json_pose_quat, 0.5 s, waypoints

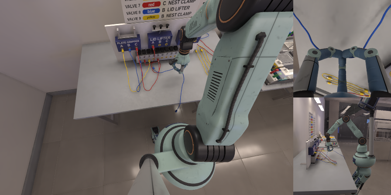R 421 -100 78, -19 -7 -98, 97 -17 -18, 0, tips 0 -6 133, 7 4 132, -8 5 133. Base. Head -9 68. Camera 28 201 661, 37 -6 -93, -16 -99 0
{"arm": {"position": [0.421, -0.100, 0.078], "rotation": [0.037, -0.760, -0.641, 0.096], "gripper": 0.000, "thumb": [0.000, -0.006, 0.133], "index": [0.007, 0.004, 0.132], "middle": [-0.008, 0.005, 0.133]}, "base": [0.000, 0.000, 0.000], "head": [-0.160, 1.189]}

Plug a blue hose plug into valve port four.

{"arm": {"position": [0.483, -0.193, 0.072], "rotation": [0.034, -0.760, -0.642, 0.096], "thumb": [0.000, -0.001, 0.130], "index": [0.001, 0.001, 0.129], "middle": [-0.001, 0.000, 0.128]}}
